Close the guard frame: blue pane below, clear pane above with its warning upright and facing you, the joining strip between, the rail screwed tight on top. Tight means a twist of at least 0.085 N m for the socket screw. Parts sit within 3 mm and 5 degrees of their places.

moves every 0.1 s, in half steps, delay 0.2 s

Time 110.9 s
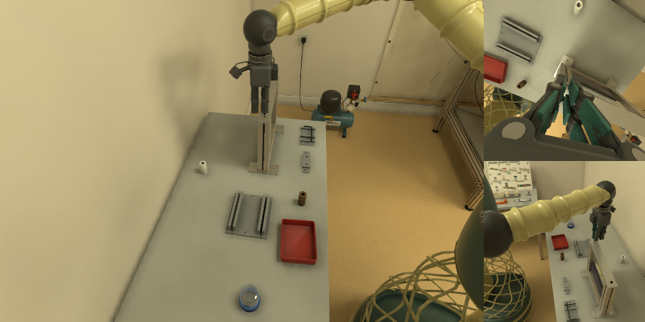C545 R509630439500600500501500600008e618559488

R500502500
hold
hold
R500506500
R500512500
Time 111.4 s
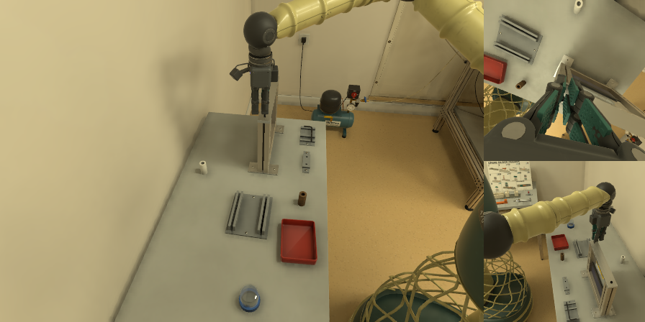C545 R509631439500600500501500600008e618559488

R500510500
R500504500
R500500500
hold
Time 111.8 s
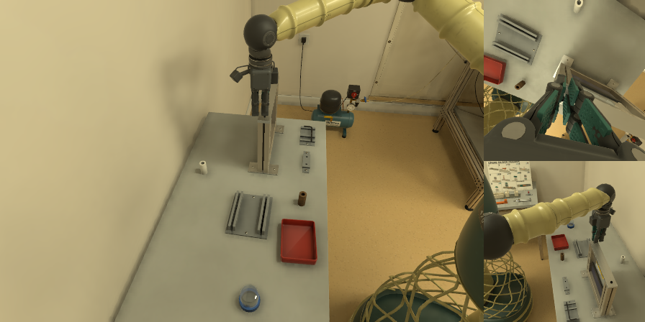C545 R509633440500600500501500600008e618560488

hold
R500502500
R500506500
R500508500
R500508500502506499500
R501504504500532500500
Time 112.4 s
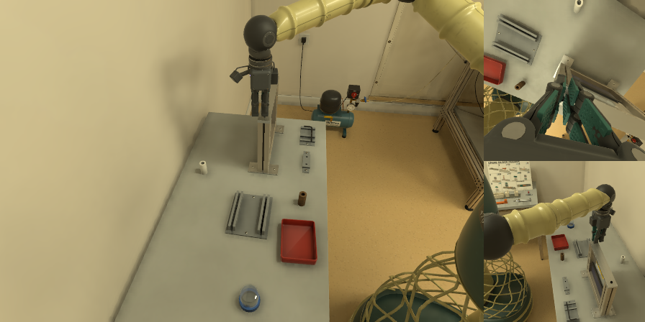C545 R509633440500600500501500600008e618560488

R501502508500562500500
R504502511500588500500
R506502511502602499500
R508502510502608499500
